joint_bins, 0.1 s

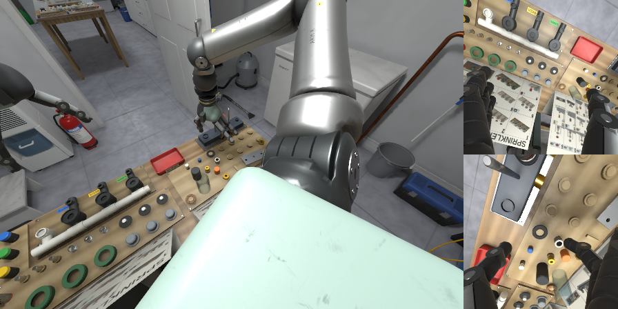R joints -33 118 17 113 -64 14 -64, 439 -448 123, 0 0 -100, -98 -20 0, 73, tips 0 -51 145, 23 99 132, 0 40 147, -23 100 132. L joints 133 -14 -122 57 -83 57 -118, 557 -67 363, 0 0 -100, 0 -100 0, 126, tips 0 76 145, 23 -74 147, 0 -74 147, -23 -74 147. Torso joints 729. Camera 96 -67 621, 33 -52 -79, -84 -54 0

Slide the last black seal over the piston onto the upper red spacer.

121 128 129 131 135 122 130 121 128 131 128 128 128 128 128 130 128 128 128 128 128 128 128 128 128 128 128 255 128 128 128 128 128 128 128 128 128 128 128 128 128
